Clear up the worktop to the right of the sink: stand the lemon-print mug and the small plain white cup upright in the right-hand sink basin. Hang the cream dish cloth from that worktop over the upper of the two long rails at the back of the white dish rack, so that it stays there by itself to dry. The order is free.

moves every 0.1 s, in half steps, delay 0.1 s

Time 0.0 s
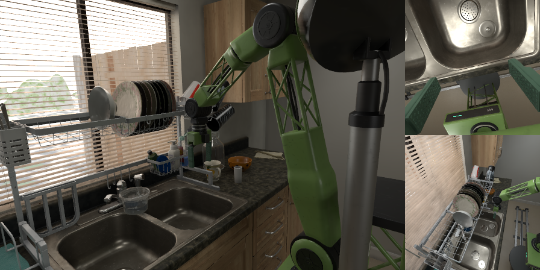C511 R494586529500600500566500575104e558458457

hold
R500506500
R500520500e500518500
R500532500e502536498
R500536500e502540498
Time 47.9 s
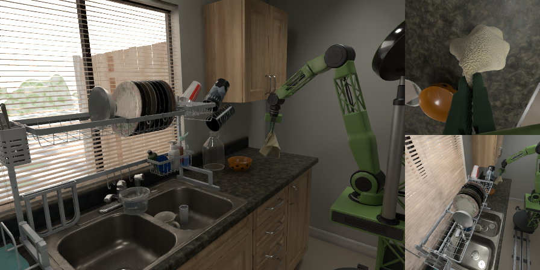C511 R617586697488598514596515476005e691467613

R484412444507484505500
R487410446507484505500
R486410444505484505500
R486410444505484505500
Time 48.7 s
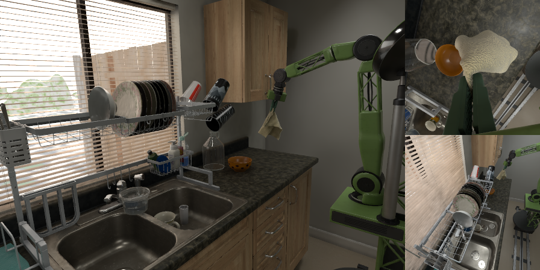C511 R610546672477595520597523501005e712462587

R486410444507482507500
R484410444507482505500
R484410444505484505500
R484412444506482507500
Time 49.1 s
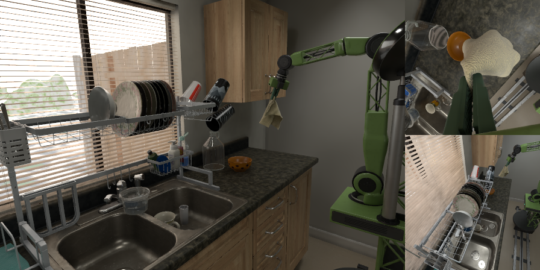C511 R607526660471593522595526515005e721462580

R486414444506482507500
R488418449505484505500
R488434460505486505500
R490454471503490504500
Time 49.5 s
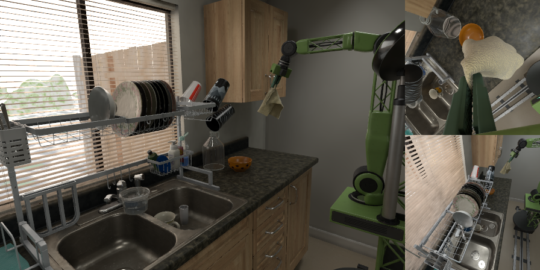C511 R605509649465591522592529527005e727462577

R495478487500494502500
R497494496
hold
hold
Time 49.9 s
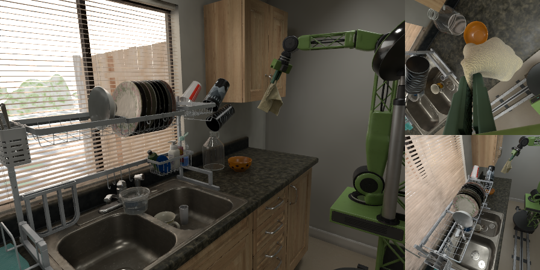C511 R604505647463591521591530529005e727462577

hold
hold
hold
hold
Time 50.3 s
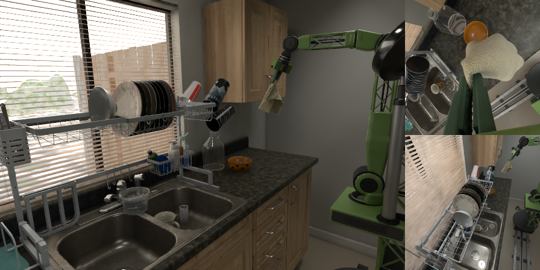C511 R604506647463591521591530529005e727462577

hold
B499503500
B499507500
B501511500
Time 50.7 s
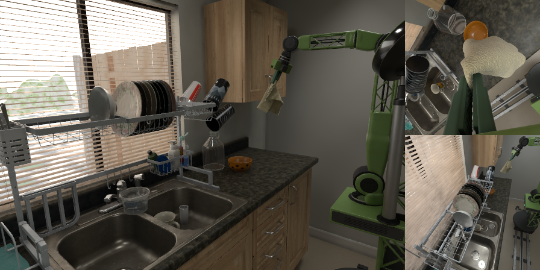C511 R604505645463591521591530529005e727462576

B500515500
B499519500
B500524500
B500528499
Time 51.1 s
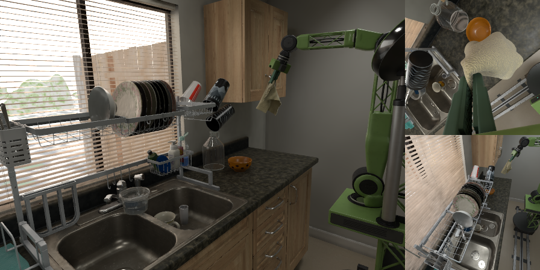C511 R598506640463591521591530529005e721462570

B500531499
B500534500
B499538500
B499542500
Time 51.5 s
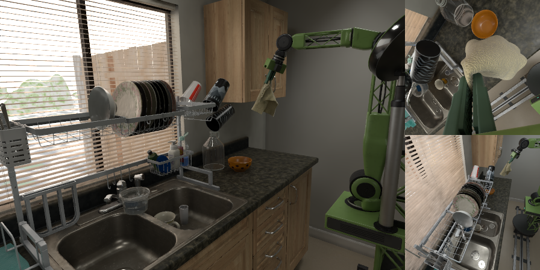C511 R588506629463591521591530529005e711462558

B500546499
B500549499
B499551499
B499554500
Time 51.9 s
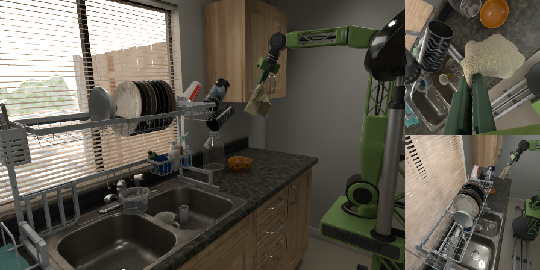C511 R574506613464591521591530529005e697462542

B499556500
B499559499
B500561499
B499563499
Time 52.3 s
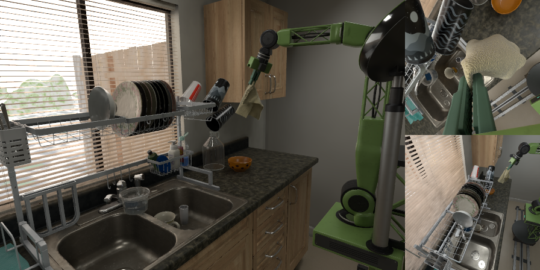C511 R557506594463591521591530529005e680462523

B499565500
B499567500
R498502500 B499568499
B499569499
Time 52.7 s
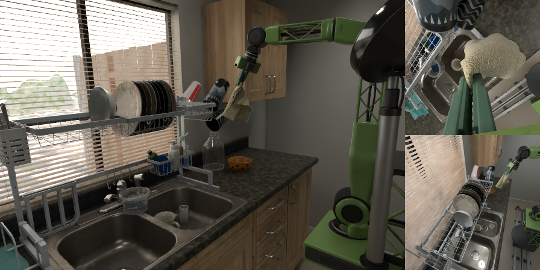C511 R538506571464591521591530529005e661462501

B498569499
B499570499
B499570499
B499570500
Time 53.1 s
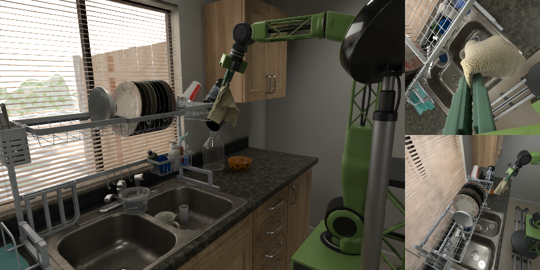C511 R518506549464591521591530528005e640462477

B499570500
B498570499
B498569499
B499568499
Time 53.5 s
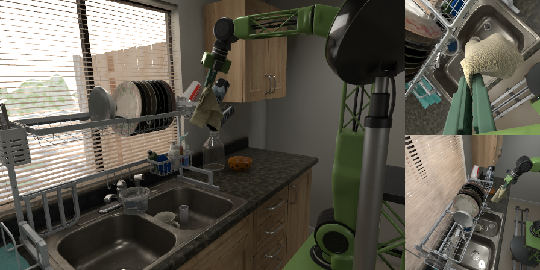C511 R498506525464591522591530528005e620462454

B499566499
B498565499
B499563500
B499562500
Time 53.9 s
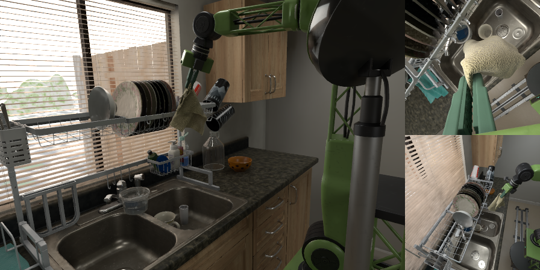C511 R479506504464591522591530528005e601462432

B498560499
B499557499
B499554499
B498551500
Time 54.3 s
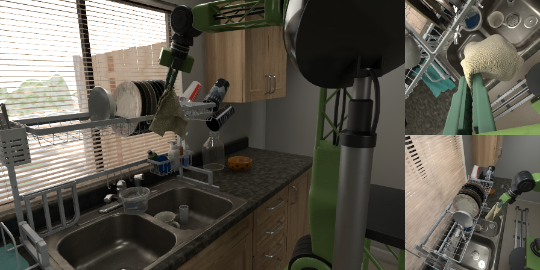C511 R462506485464591522591530528005e584462413

B499549500
B499546499
B499542499
B499539500
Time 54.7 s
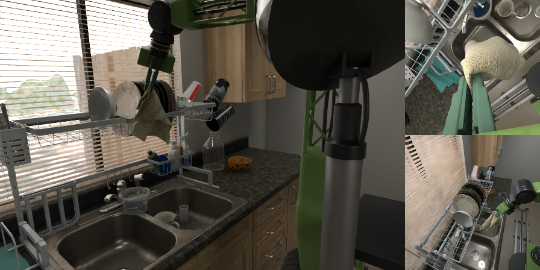C511 R449506470464591522591530528005e571462398

B499535500
B499531500
B499528500
B500524499
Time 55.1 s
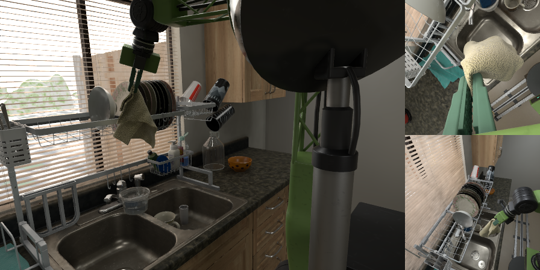C511 R439506459464591522591530528005e561462387

B499520499
B499516500
B500512500
B500507500
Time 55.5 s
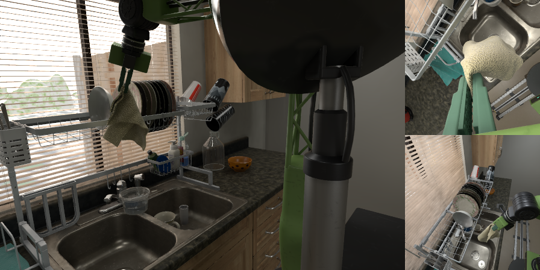C511 R434506454464591522591530528005e556462382

hold
hold
hold
hold
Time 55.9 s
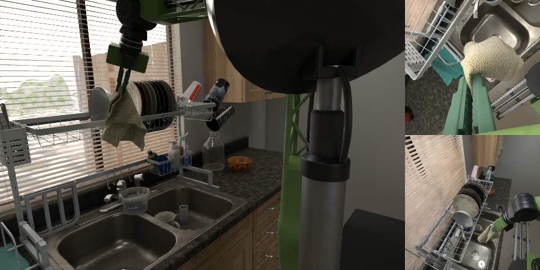C511 R434506453464591522591530528005e556462381

hold
hold
hold
hold
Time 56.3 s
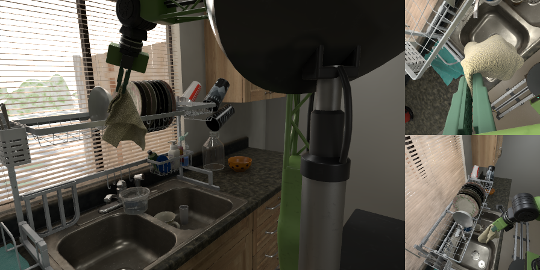C511 R434506453464591522591530528005e556462381

hold
hold
hold
hold
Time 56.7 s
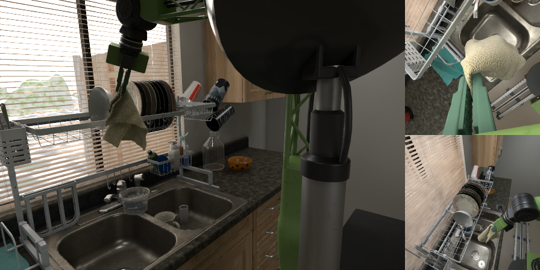C511 R434506453464591522591530528005e556462381

hold
hold
hold
hold
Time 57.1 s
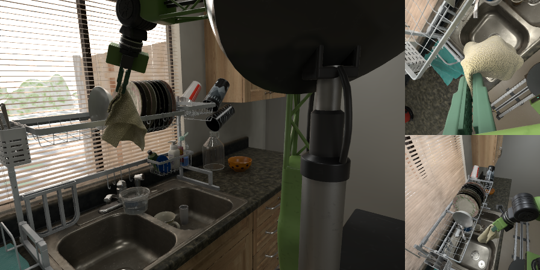C511 R434506453464591522591530528005e556462381

hold
hold
hold
hold
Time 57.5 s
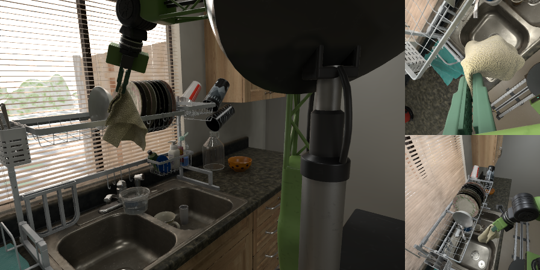C511 R434506453464591522591530528005e556462381

hold
hold
hold
hold
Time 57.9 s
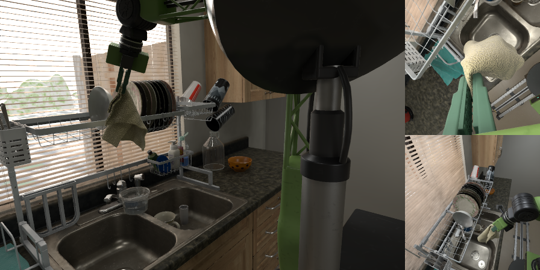C511 R434506453464591522591530528005e556462381

hold
hold
hold
hold
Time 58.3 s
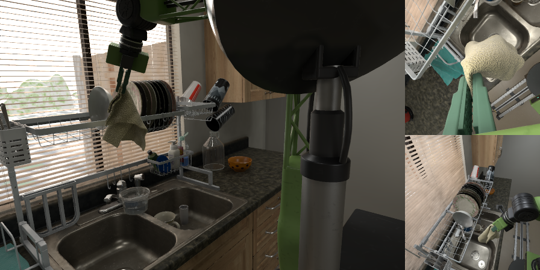C511 R434506453464591522591530528005e556462381

hold
hold
hold
hold
hold
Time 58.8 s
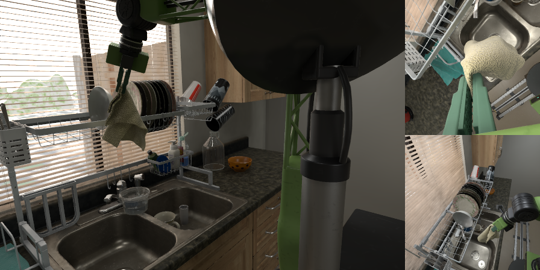C511 R434506453464591522591530528005e556462381

hold
hold
R482484504499512506500
R463466510498526511500
R442448516495538517500
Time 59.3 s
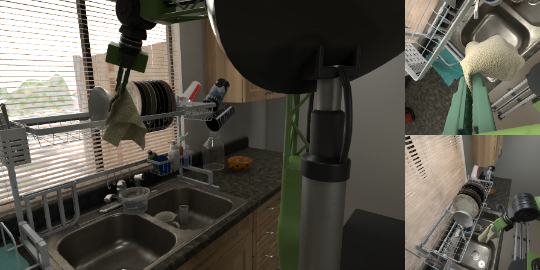C511 R432503454463590524592532521005e554462383

R426436519493546524500
R420428520492550528500
R419426523492552532500
R417430525492548532500
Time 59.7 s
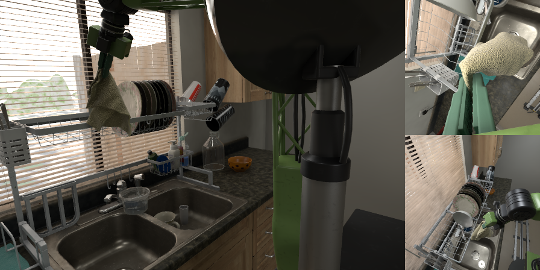C511 R416489458458584533587548487005e542462388

R414434528492544532500
R410446537494538532500
R409454545496530529500
R409466555499522525500
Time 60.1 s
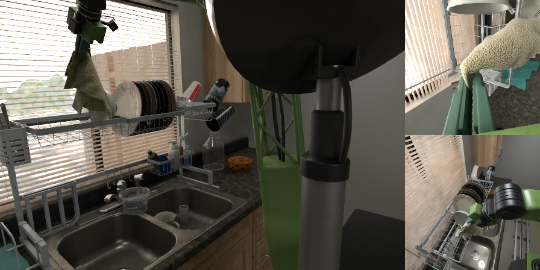C511 R397476465451576543565564460005e527463395

R407480562500516520500
R411490565504508518500
R412496569507504513500
R414500571508502511500
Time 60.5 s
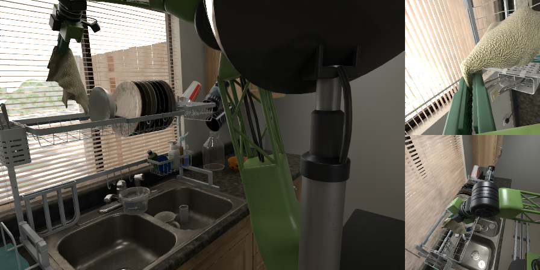C511 R377471478446569548552572454005e508467404

R412504569508502511500
R416502568508500511500
R416504568508500509500
R414506571508500509500
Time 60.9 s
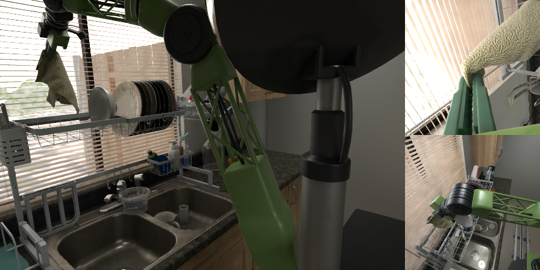C511 R358472493442563551547578458005e490474415

R416504568508500511500
R418502568508500511500
R416502568510498508500
R416510568510498508500
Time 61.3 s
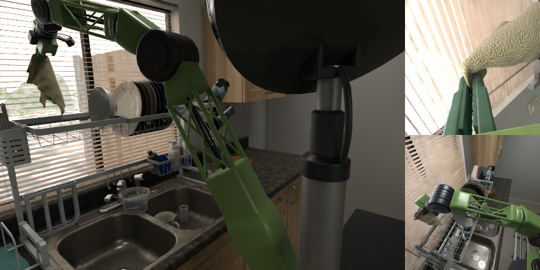C511 R340473508438557554542582462005e470486427

R423522563508500509500
R443544549
R462568532
R482578514500500500500
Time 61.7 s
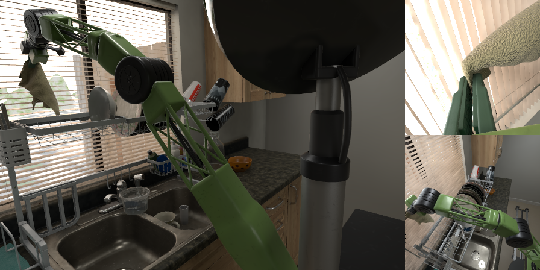C511 R325481520436552556539585466005e459495434

R496584501498498498500
R504588497497498496500
R509584494497500495500
R521570481497502495500
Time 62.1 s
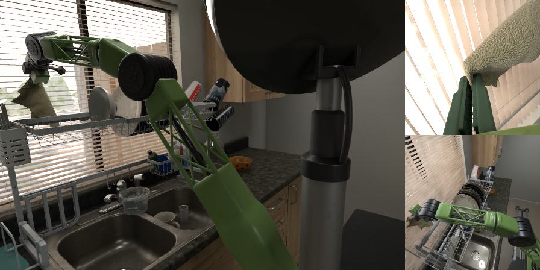C511 R324499521437554555541584465005e464491432

R534552468
R547532460498500498500
R550524457
R550520457498500498500
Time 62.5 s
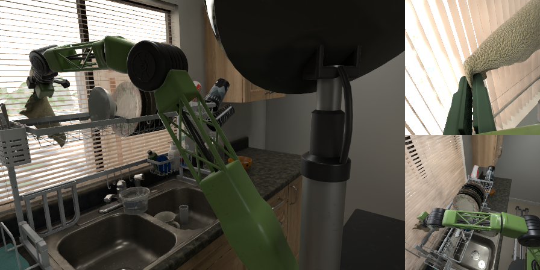C511 R332510514438556555542583463005e475483424

R548518457
R545526460
R543534463498500498500
R538538466
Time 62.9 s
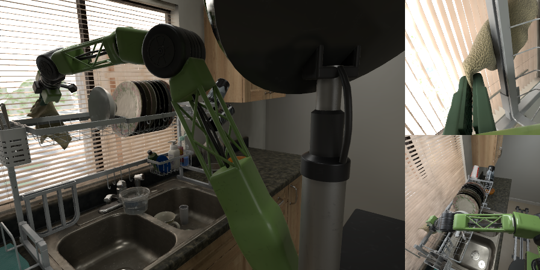C511 R342515505438557554543583463005e486476417

R533542471
R529546474
R528546476
R530546476
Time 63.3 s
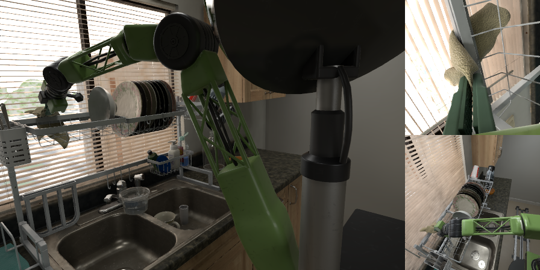C511 R350525499438557554543582462005e492473413

R530546476
R524542479
R521534481
R512520489
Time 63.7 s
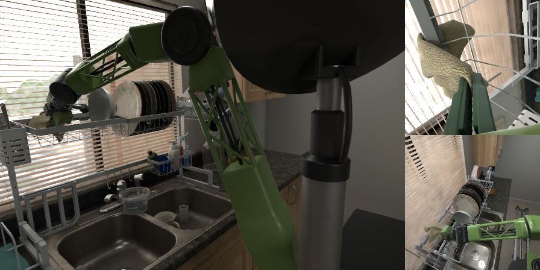C511 R356534494438557554543582462005e497471410

hold
hold
hold
hold
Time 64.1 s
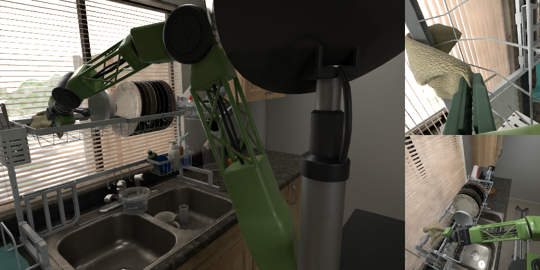C511 R357536493438557554543582462005e497471410

R500500500
hold
hold
hold
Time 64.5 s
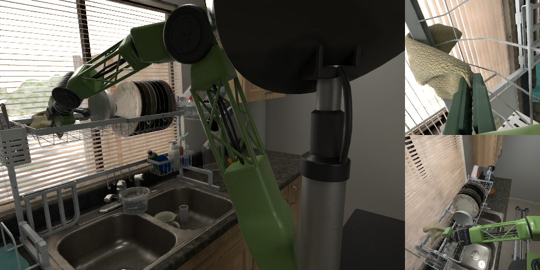C511 R357536493438557554543582462005e497471410

hold
hold
R500500500500500500530
hold
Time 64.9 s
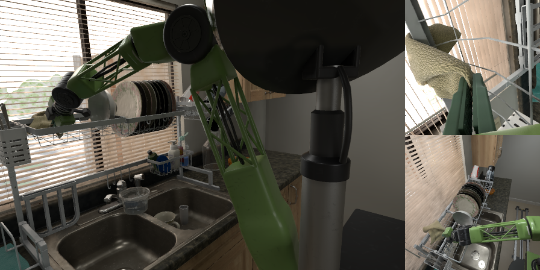C511 R357536493438557554543582462006e497471410

hold
hold
hold
hold
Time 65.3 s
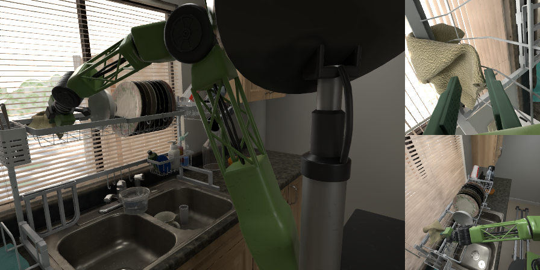C511 R357535492438557554543582462034e497471410

R498504500
R510490490500498500500
R519472482502496498504
R517450482504492489500
